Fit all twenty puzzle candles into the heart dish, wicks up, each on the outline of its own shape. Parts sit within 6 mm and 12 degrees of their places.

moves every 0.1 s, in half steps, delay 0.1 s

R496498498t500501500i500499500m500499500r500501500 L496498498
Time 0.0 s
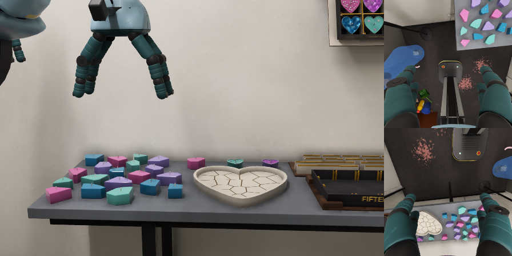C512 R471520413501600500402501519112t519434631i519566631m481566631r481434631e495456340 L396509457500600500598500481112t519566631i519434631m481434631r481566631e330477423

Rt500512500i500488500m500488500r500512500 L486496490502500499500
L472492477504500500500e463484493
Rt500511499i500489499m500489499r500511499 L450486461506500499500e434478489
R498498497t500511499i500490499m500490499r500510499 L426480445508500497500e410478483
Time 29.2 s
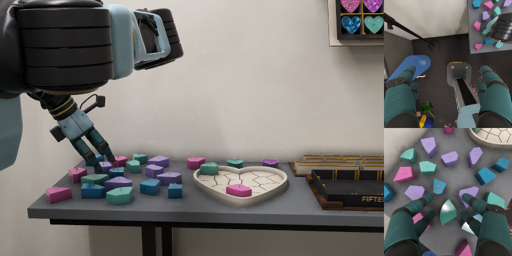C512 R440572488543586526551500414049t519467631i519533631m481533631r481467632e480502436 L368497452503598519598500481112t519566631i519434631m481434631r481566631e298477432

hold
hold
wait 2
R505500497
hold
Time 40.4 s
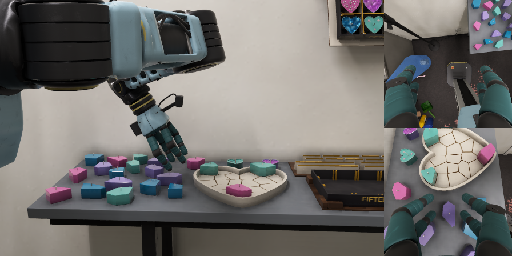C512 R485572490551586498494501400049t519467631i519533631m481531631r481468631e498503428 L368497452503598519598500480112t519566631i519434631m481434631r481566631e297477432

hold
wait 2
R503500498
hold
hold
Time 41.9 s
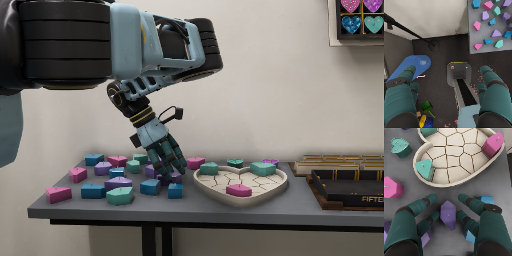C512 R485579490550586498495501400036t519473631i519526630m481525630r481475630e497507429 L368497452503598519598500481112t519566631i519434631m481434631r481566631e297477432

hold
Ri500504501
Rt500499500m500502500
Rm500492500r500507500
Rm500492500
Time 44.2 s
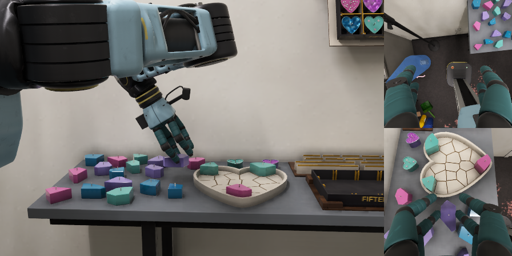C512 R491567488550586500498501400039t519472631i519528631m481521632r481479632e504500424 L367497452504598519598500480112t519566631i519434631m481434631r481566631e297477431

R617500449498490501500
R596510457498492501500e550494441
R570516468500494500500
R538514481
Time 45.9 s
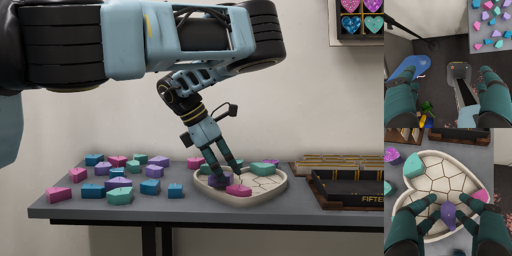C512 R515575477550586503506501400039t519472631i519528631m481521632r481479632e518502410 L368497452503598519598500481112t519566631i519434631m481434631r481566631e297477432

hold
hold
Rm500506500r500494500
Rm500510500r500491500
Rm500511500r500489500
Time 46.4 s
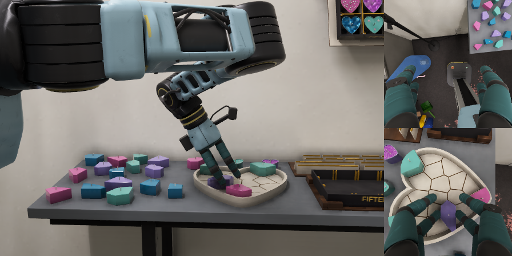C512 R515577477550586503506501400039t519472631i519528631m481522632r481478632e518502410 L368497452503598519598500481112t519566631i519434631m481434631r481566631e297477432

Rm500506500r500494500
Rm500500499r500500499
Rm500497499r500503499
hold
Rm500498500r500502500
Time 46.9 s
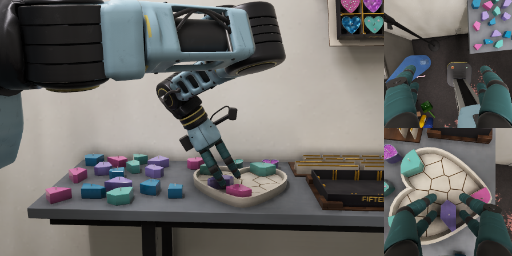C512 R515577477550586504506501400039t519472631i519528631m481529631r481471631e518502410 L368497452503598519598500481112t519566631i519434631m481434631r481566631e297477432

hold
Rm500499500
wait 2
R499488498
R501476497
R501462497
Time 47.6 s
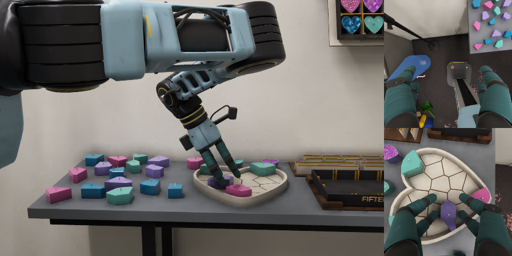C512 R515576477550586504506501400039t519472631i519528631m481527631r481473631e518502410 L368497452503598519598500481112t519566631i519434631m481434631r481566631e297477432

R498454501500498500500
R484450519500488500500
R464450544500476500500
R440460570500460500500
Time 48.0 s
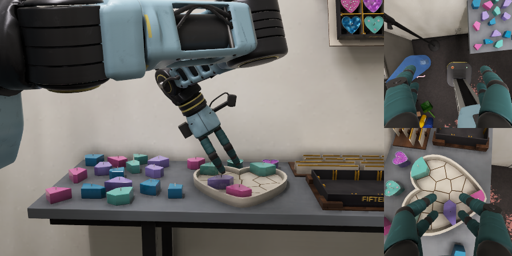C512 R514570478550587505508501400039t519472631i519528631m481527631r481473631e519500409 L368497452503598519598500481112t519566631i519434631m481434631r481566631e297477432

R419472590500448500500
R409482604500440500500
R403488609502438499500
R401494613503436501500
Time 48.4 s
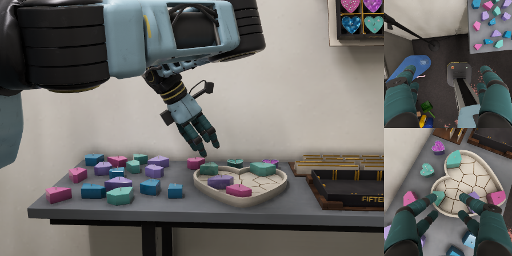C512 R500564495546587519538500408039t519472631i519528631m481527631r481473631e512498417 L368497452503598519598500481112t519566631i519434631m481434631r481566631e297477432

R398498617503436501500
R399506614503436501500
R405514608503438501500
R422534586503448501500
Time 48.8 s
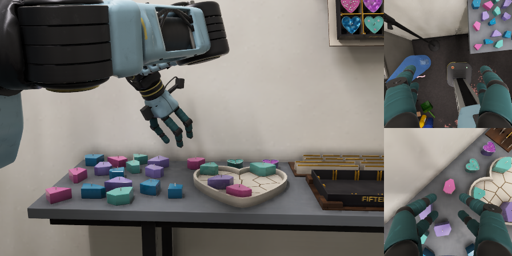C512 R483565514536587534569500427039t519472631i519528631m481527631r481473631e499500427 L368497452503598519598500481112t519566631i519434631m481434631r481566631e297477432

R445548563503462501500
R469544533504478500500
hold
R498508501503496501500
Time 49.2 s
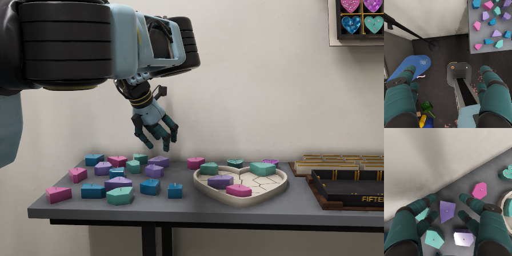C512 R474571525528587541582500443039t519472631i519528631m481527631r481473631e487506433 L368497452503598519598500481112t519566631i519434631m481434631r481566631e297477432

R502502499
hold
hold
hold
R501516494t500497500i500503500m500503500r500496500
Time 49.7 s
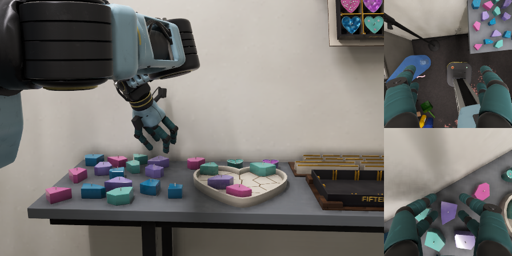C512 R474572525528587542583501444039t519472631i519528631m481527631r481473631e487506433 L368497452504598519598500481112t519566631i519434631m481434631r481566631e297477432

R503532493
R503540493m500503500r500497500
R501536494
R500524496
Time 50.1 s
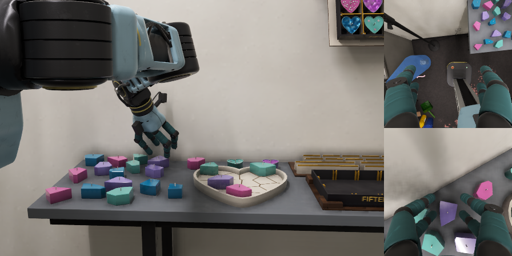C512 R474576525528587542583501444044t519470631i519530631m481530631r481470631e487508433 L368497452503598519598500481112t519566631i519434631m481434631r481566631e297477432

hold
hold
R501500497
hold
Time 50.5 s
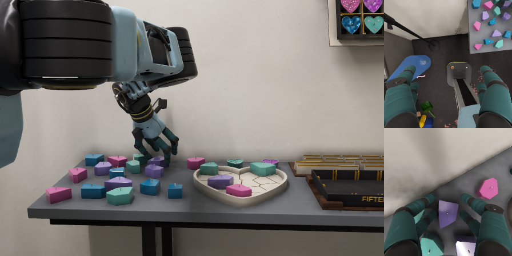C512 R474579525528587542583501444045t519469631i519530631m481530631r481470631e486510433 L368497452504598519598500481112t519566631i519434631m481434631r481566631e297477432

hold
Rm500492500r500508500
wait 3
Rm500495500r500506500
Rm500492499r500508499
Rm500490498r500510498
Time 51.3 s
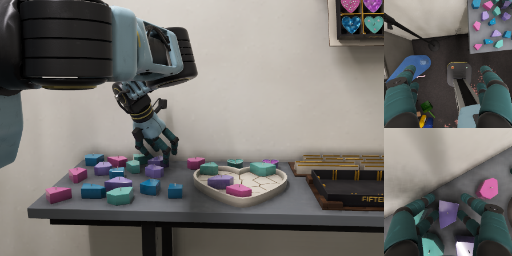C512 R474580525528587542583501444045t519469631i519530631m481525631r481475632e486510433 L368497452504598519598500481112t519566631i519434631m481434631r481566631e297477432

Rm500489497r500511497
Rm500487496r500512496
Rm500486496
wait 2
R501486497
R500472496
R500452496
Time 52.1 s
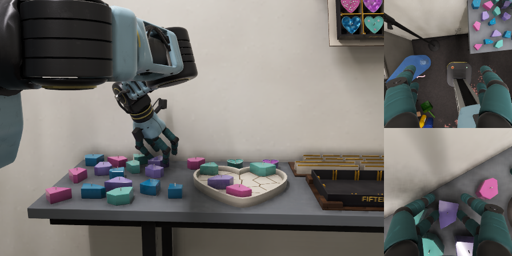C512 R474579525528587542583501444045t519469631i519530631m481524632r481476631e486510433 L368497452503598519598500481112t519566631i519434631m481434631r481566631e297477432

R503440493500498500500
R517440478500486500500
R538446455500470500500e588458455 Le500500500
R563460423500450500500
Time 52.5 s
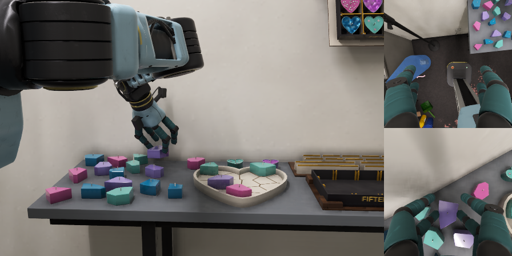C512 R474571524527586542584501446045t519469631i519530631m481524632r481476631e490505432 L368497452504598519598500481112t519566631i519434631m481434631r481566631e297477431

R582474397498436501500
R593488381498426501500
R597496376498422501500
R594500374498422501500
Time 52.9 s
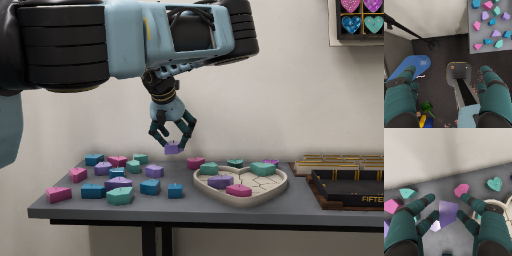C512 R486565509512586549597500476045t519469631i519531631m481524632r481476631e513500416 L368497452504598519598500480112t519566631i519434631m481434631r481566631e297477431

R587504378498424501500
R572510399498438501500
R553516427499456503500
R530514458501474502500
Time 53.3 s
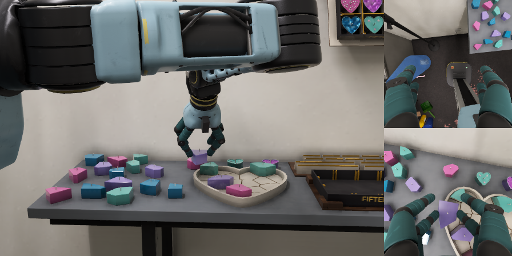C512 R501566489490586549598500519045t519469631i519531631m481524632r481476631e528501391 L368497452504598519598500480112t519566631i519434631m481434631r481566631e297477431

hold
hold
R501500497497500499500
hold
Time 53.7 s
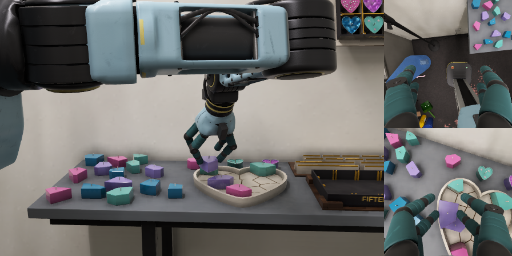C512 R505568484484586548595501530045t519469631i519531631m481524632r481476631e530503385 L368497452503598519598500481112t519566631i519434631m481434631r481566631e297477431

R499498498
R499498498500500500500
R499502498
R499512498
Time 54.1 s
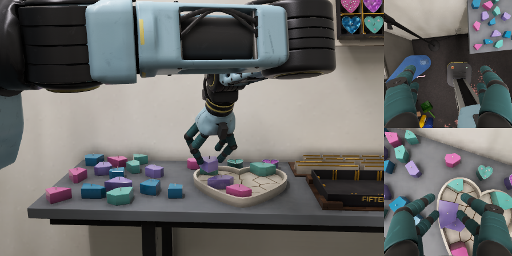C512 R505568484484587547595501530045t519469631i519531631m481524632r481476631e529503386 L368497452503598519598500480112t519566631i519434631m481434631r481566631e297477431

R499518498500502500500
R497518499
R499516498
R499516498
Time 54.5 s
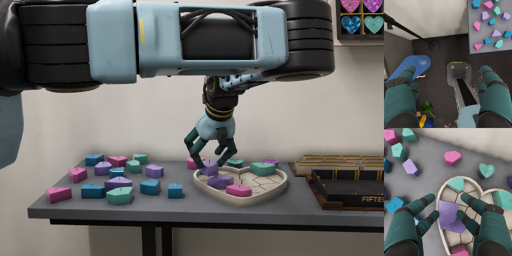C512 R505570484484587548596501529045t519469631i519531631m481524632r481476631e529503386 L368497452503598519598500481112t519566631i519434631m481434631r481566631e297477431

R499518498
R499522498
R498522497
R496522490500498500500
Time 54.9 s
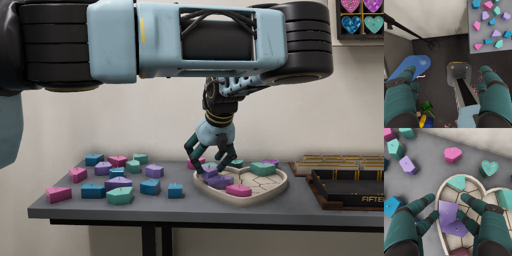C512 R505574484485587547596501529045t519469631i519531631m481523631r481476631e529504387 L368497452503598519598500481112t519566631i519434631m481434631r481566631e297477431

R495516489
hold
hold
R499500498
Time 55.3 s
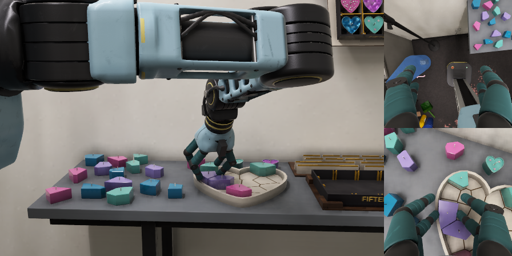C512 R505577483484587547595501530045t519469631i519531631m481523631r481476631e529505387 L368497452503598519598500481112t519566631i519434631m481434631r481566631e297477431

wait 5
R497498499
hold
hold
hold
Rm500509500r500493500
Rm500511500r500489500
Rm500511500r500488500
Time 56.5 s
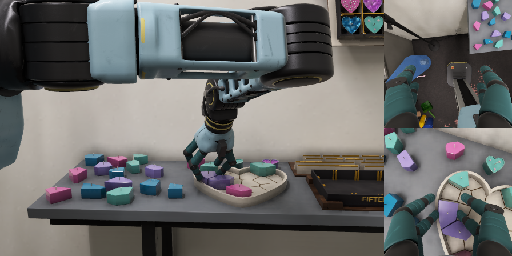C512 R505577483484587547595501530045t519469631i519531631m481524631r481475631e529505387 L368497452503598519598500481112t519566631i519434631m481434631r481566631e297477431

Rm500506500r500494500
Rm500499500r500501500
Rm500497500r500504500
Rm500496500r500504500
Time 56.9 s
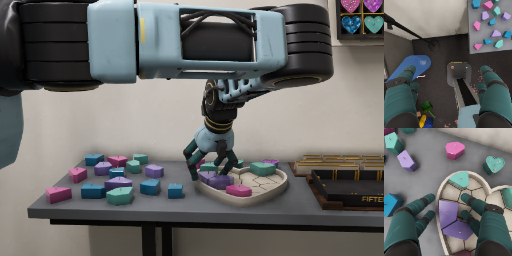C512 R505577483484587547595501530045t519469631i519531631m481533632r481467631e529505387 L368497452503598519598500481112t519566631i519434631m481434631r481566631e297477431

hold
hold
R499490498
R499478498
R499464498
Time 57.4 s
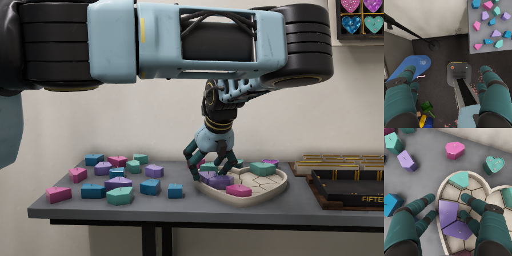C512 R505577483484587547595501530045t519469631i519531631m481530632r481469631e529505387 L368497452503598519598500481112t519566631i519434631m481434631r481566631e297477431

R496454500e502484499
R476448515500496500500e497484514
R453448531500490500500e489484535
R424460552500484500500e479486565
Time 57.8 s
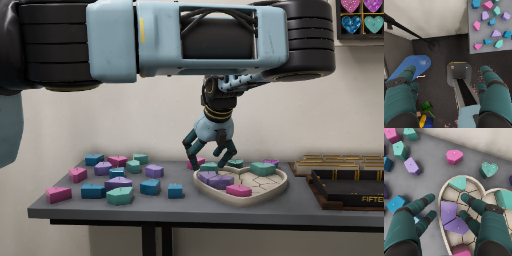C512 R504570484484587547595501530045t519469631i519531631m481530632r481469631e529503386 L368497452503598519598500480112t519566631i519434631m481434631r481566631e297477431

R403472567502480499500e468488586
R389484578502478499500e456494600
R381490581502478499500e445498605
R378496580500476500500e435502604
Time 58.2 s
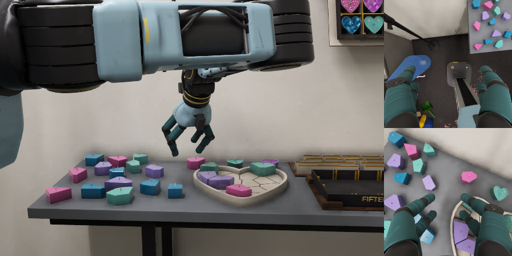C512 R492565493480587546592501539045t519469631i519531631m481530632r481469631e525501399 L368497452503598519598501481112t519566631i519434631m481434631r481566631e297477431

R377502579501476502500e425508603
R376508577501476502500
R381516574503478501500
R403532560503482501500
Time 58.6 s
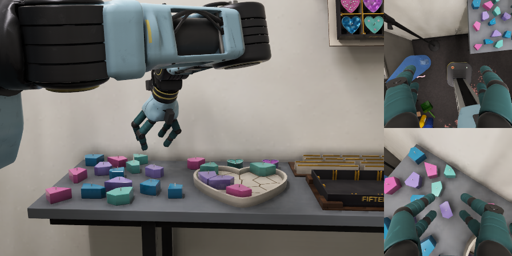C512 R469565508473587541585502553045t519469631i519531631m481530632r481469631e512502417 L368497452503598519598501481112t519566631i519434631m481434631r481566631e297477431

R432544542503488501500
R463538520
R485522507
hold
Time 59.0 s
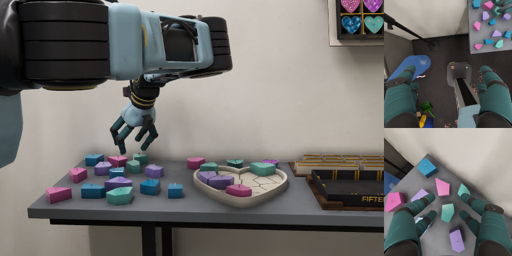C512 R455571517469587539580502560045t519469631i519531631m481530632r481469631e501506426 L368497452503598519598500481112t519566631i519434631m481434631r481566631e297477431

R501502497502500499500
hold
hold
R502516499t500503499i500496499m500495499r500504499
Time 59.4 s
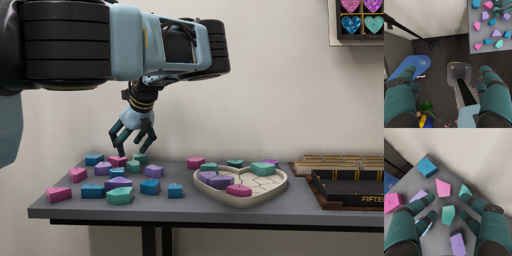C512 R455572517469587540580501560045t519469631i519531631m481530632r481469631e500507427 L368497452503598519598500481112t519566631i519434631m481434631r481566631e297477431

R502534496t500506499i500491498m500490498r500510498
R502542496t500502499i500497499m500496499r500504499
R503536498t500499500i500501500m500503500r500498500
R502522499t500498501i500503501r500496501
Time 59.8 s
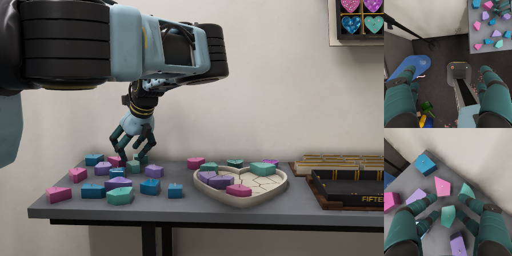C512 R455576517469587539580501560035t519473630i519525630m481524630r481476630e499509427 L368497452503598519598500481112t519566631i519434631m481434631r481566631e297477431

R501510497
hold
hold
hold
